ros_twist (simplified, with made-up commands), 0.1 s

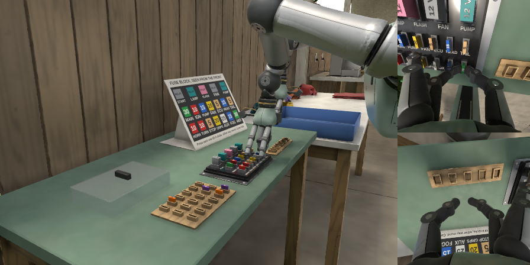R 416 -270 101, 2 12 -99, 18 98 12, 15, tips 0 -17 145, 23 99 132, 0 16 146, -23 103 129. L 426 -60 42, 3 12 -99, -17 -98 -13, 1, tips 0 9 143, 23 -85 143, 0 -9 146, -23 -78 145. Base. Camera 262 951 373, 36 -90 -26, -93 -37 -1

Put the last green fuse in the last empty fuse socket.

right_twist: {linear: {x: 0.000, y: 0.000, z: 0.000}, angular: {x: 0.00, y: 0.00, z: 0.00}}
right_gripper: {position: 0.007}
right_thumb: {thumb_x: 0.000, thumb_y: 0.016, thumb_z: 0.000}
right_index: {index_x: 0.000, index_y: 0.000, index_z: 0.000}
right_middle: {middle_x: 0.000, middle_y: -0.014, middle_z: 0.000}
right_ring: {ring_x: 0.000, ring_y: 0.000, ring_z: 0.000}
left_twist: {linear: {x: 0.003, y: 0.004, z: 0.066}, angular: {x: 0.00, y: 0.00, z: 0.00}}
left_gripper: {position: 0.000}
left_thumb: {thumb_x: 0.000, thumb_y: 0.010, thumb_z: 0.002}
left_index: {index_x: 0.000, index_y: 0.014, index_z: 0.005}
left_middle: {middle_x: 0.000, middle_y: -0.010, middle_z: 0.005}
left_ring: {ring_x: 0.000, ring_y: 0.000, ring_z: 0.000}
cmd_vel: {linear: {x: 0.000, y: 0.000}, angular: {z: 0.00}}
